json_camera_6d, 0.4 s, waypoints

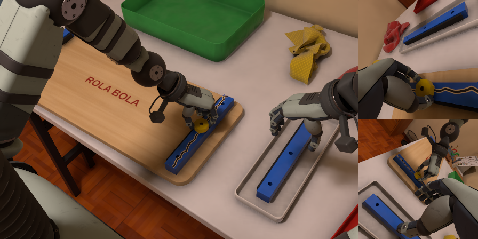R 212 33 701, 8 66 75, -80 -41 44, 58, tips 13 4 105, 18 75 105, 3 75 105, -10 75 102. L 51 11 876, 8 66 75, -99 16 -3, 17, tips 12 -19 104, 13 -59 105, 6 -38 53, -8 -36 47. Base. Camera 1485, -8 -66 -75
{"right": {"position": [0.212, 0.033, 0.701], "rotation": [-0.599, 0.632, -0.492, -0.797, -0.409, 0.444], "gripper": 0.058, "thumb": [0.013, 0.004, 0.105], "index": [0.018, 0.075, 0.105], "middle": [0.003, 0.075, 0.105], "ring": [-0.010, 0.075, 0.102]}, "left": {"position": [0.051, 0.011, 0.876], "rotation": [0.136, 0.735, -0.665, -0.987, 0.157, -0.029], "gripper": 0.017, "thumb": [0.012, -0.019, 0.104], "index": [0.013, -0.059, 0.105], "middle": [0.006, -0.038, 0.053], "ring": [-0.008, -0.036, 0.047]}, "base": [0.000, 0.000, 0.000]}

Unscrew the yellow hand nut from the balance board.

{"right": {"position": [0.212, 0.033, 0.701], "rotation": [-0.599, 0.632, -0.492, -0.797, -0.409, 0.445], "gripper": 0.058, "thumb": [0.013, 0.004, 0.104], "index": [0.018, 0.074, 0.105], "middle": [0.003, 0.075, 0.105], "ring": [-0.010, 0.075, 0.102]}, "left": {"position": [0.051, 0.009, 0.875], "rotation": [0.141, 0.735, -0.663, -0.987, 0.160, -0.033], "gripper": 0.002, "thumb": [0.014, -0.034, 0.101], "index": [0.015, -0.045, 0.101], "middle": [0.006, -0.038, 0.053], "ring": [-0.008, -0.037, 0.047]}, "base": [0.000, 0.000, 0.000]}
